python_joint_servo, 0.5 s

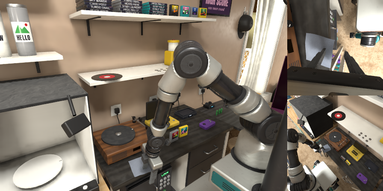R joints -60 46 -16 124 -15 4 -16, 355 260 784, 25 -4 -97, -95 16 -25, 72. Torso joints 221. Camera -191 645 1451, 78 -52 -34, -55 -83 -1
arm.servo_j([-1.049, 0.801, -0.281, 2.168, -0.265, 0.064, -0.275])
arm.gripper.move(0.072)
torso.move(0.221)

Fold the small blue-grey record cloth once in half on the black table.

arm.servo_j([-1.070, 0.813, -0.311, 2.162, 0.193, 0.067, -0.729])
torso.move(0.220)
